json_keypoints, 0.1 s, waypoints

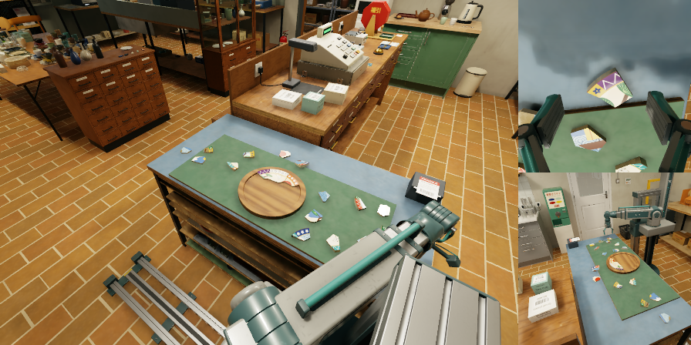R -150 -469 868, 0 0 -100, 7 100 0, 86. Base. Camera 4 103 1601, 43 -60 -68, -81 -59 0
{"arm": {"points": [-150.7, -468.9, 988.0, -154.2, -521.2, 867.8, -146.5, -415.9, 868.2]}, "base": [0.0, 0.0, 0.000]}

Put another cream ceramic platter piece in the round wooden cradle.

{"arm": {"points": [-141.9, -465.0, 973.3, -150.7, -516.7, 853.2, -132.4, -412.7, 853.5]}, "base": [-0.7, 0.0, 0.000]}
